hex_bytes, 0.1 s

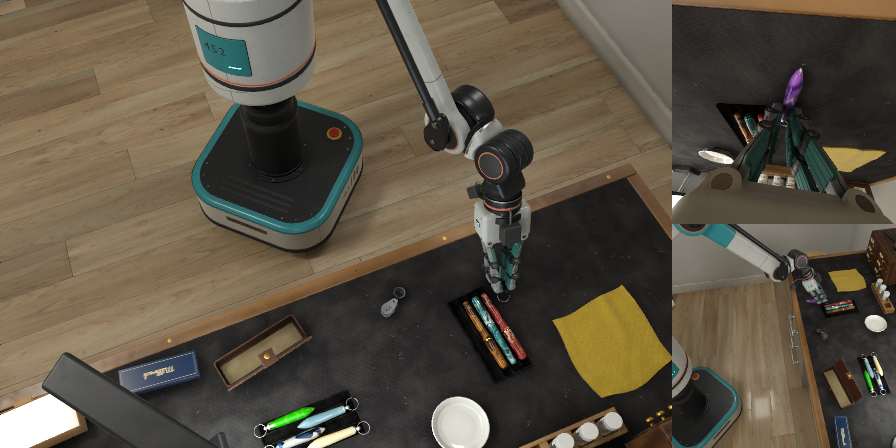R 269 1135 503, 9 89 -44, 98 0 21, 14. Camera 1167, -3 88 48, 100 3 0

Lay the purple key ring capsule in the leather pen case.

800800800800800800EDE
